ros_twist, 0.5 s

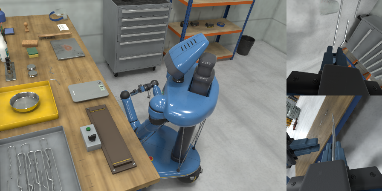R 436 -290 495, 74 52 -42, 18 -76 -62, 9. L 459 -212 507, 21 -71 -67, 58 -46 67, 11. Camera -113 1382 1879, 20 -76 -62, -94 -34 11

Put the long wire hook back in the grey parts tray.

right_twist: {linear: {x: 0.000, y: 0.000, z: 0.000}, angular: {x: 0.00, y: 0.00, z: 0.00}}
right_gripper: {position: 0.000}
left_twist: {linear: {x: 0.011, y: -0.037, z: -0.035}, angular: {x: 0.00, y: 0.00, z: 0.00}}
left_gripper: {position: 0.012}
